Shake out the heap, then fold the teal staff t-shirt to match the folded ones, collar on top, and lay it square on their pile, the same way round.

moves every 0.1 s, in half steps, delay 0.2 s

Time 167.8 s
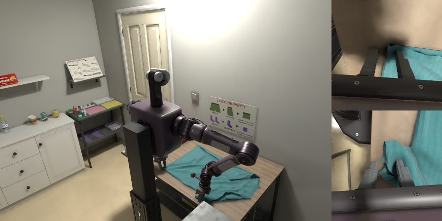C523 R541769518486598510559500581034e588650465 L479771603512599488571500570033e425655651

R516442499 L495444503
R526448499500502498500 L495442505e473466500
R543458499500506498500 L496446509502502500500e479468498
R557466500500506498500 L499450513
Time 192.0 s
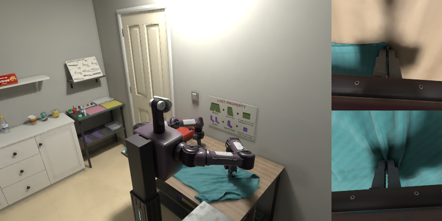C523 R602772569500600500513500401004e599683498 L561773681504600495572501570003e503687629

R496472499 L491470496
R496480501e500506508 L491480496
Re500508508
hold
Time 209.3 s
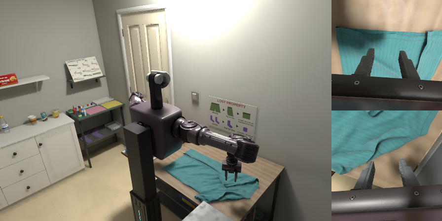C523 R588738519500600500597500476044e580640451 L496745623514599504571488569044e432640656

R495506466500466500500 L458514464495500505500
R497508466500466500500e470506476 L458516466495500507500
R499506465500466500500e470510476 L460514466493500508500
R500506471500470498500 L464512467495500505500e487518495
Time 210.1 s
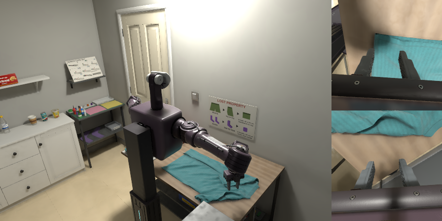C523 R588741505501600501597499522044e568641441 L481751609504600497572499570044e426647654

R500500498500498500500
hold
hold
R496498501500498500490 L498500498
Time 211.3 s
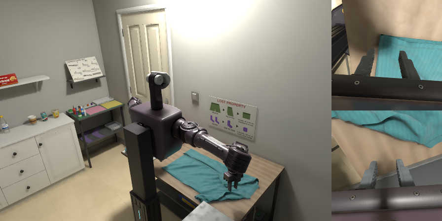C523 R587742506501600500587499549034e569641442 L480755607503600496572500569044e429649654

R495506505500472500500 L497514495
R495508505500472500500 L497514495
R495510505500472500500 L497512495
R493510508500472500500 L497512495
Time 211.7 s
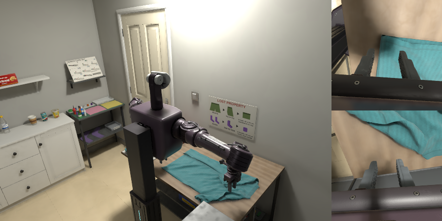C523 R587744508500600500575499567034e571640443 L480758606503600496572500569044e431651654

R493510508500472500500 L499514494
R495512507500472500500 L499514496500500502500
R495516507500472500500 L497512497
R495516507500472500500 L497512497
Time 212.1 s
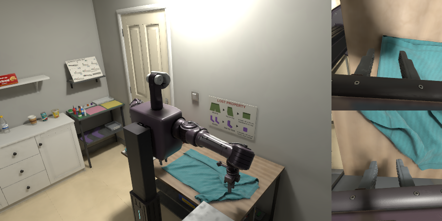C523 R586747509500600500558500582034e574640446 L480761605502600497572501569044e433653654

R495516507500472498500 L497514497
R495518507500472498500 L498514498
R495518507500472500500 L500514498
R497520507500472500500 L500514498
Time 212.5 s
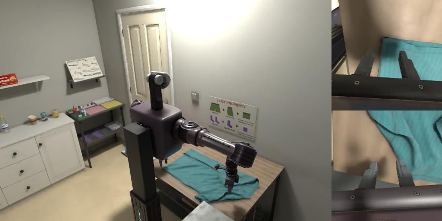C523 R585751511500600500539500592034e578640449 L480764604502600497572501569044e434655654

R497522507500472500500 L498514498
R496524509500470500500 L498512498
R495526507500472500500 L500512498
R496526509500474500500 L500514498
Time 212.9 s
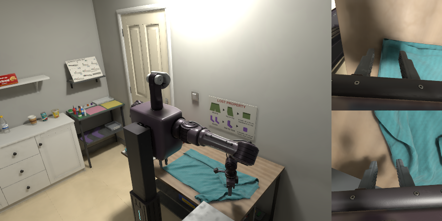C523 R585756513500600500517500599034e582641454 L480767604502600497572501570044e435657654

R496530509500476500500 L498514498
R495542507500484500500 L498512498
R497552505e519524533 L498510500
R499544504e511524522 L498508500e495508497
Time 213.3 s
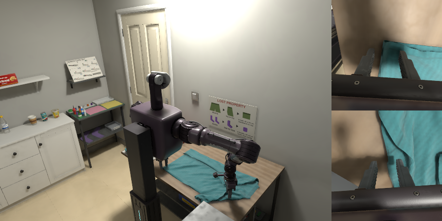C523 R584764515500600499500501600034e587643460 L480770604502600497572501569044e436659653

R497528503 L498504498e491508496
Le493506497
R498500500
hold
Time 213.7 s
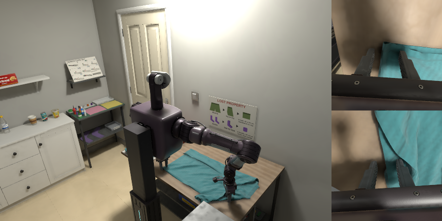C523 R584771516500600499500501600034e589647464 L480772604502600497572501569044e435660653

hold
hold
R498500498 L498502500
R498502498 L498504500
R498504498 L498504498
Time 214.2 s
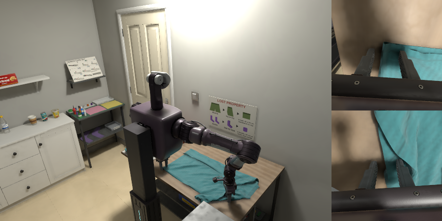C523 R584771516500600499500501600034e588647464 L480772604502600497572501570044e435660653

R498502500502500500494 L498504498500500500491
R498500500
hold
hold
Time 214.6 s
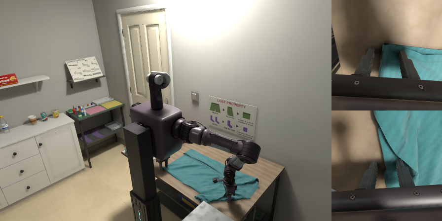C523 R584772516500600500500500600034e588647464 L480773604502600497572501569044e435661653

hold
R498500498
R498502498500500500493 L500500500500500500492
hold
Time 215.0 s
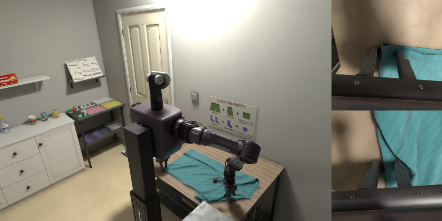C523 R584772516500600500500500600028e588647464 L480773604502600497572501569035e435661653

R500500500500500500493 L498502498500500500491
hold
R498500498
L498502500
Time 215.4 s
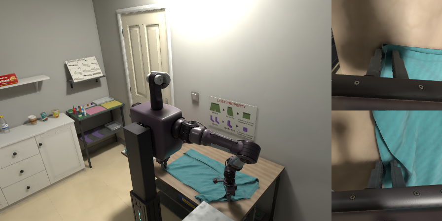C523 R584773516500600500500500600014e589648464 L480773604502600497572501570018e435661653

R498500498 L498504500
R498502500 L498504498
hold
hold
hold
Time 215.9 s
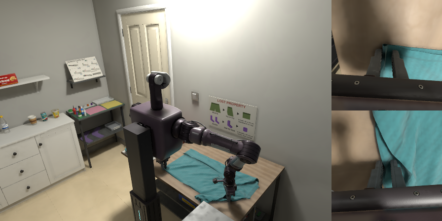C523 R584773516500600500500500600014e589648464 L480773604502600497572501569018e436661653

hold
hold
R498502498
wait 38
R498502500498500498493 L498504498500500500491
R498502498498500498493
R498502498500500500493
hold
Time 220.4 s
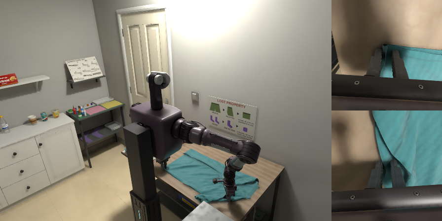C523 R584773516500600500500500600014e589648465 L480773604502600497572500570018e436661653

R498502498500500500504
hold
R498502498498500500495 L496504499500500500495
hold
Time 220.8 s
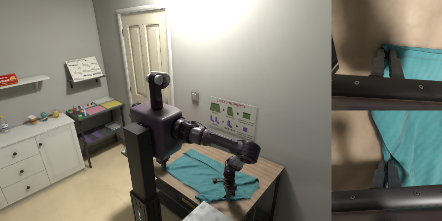C523 R584773516500600500500500600005e589648464 L481773604502600497572500570008e436661653

R498502498500500500500
R498502498
hold
L498504498498500500490
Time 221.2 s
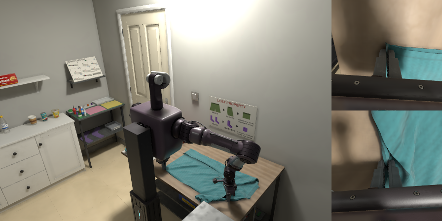C523 R584773516500600500500500600003e589648465 L481773604502600498572500569003e436661653

hold
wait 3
R497500497
R499494494498496500500
R498486490500494500500 L496502499
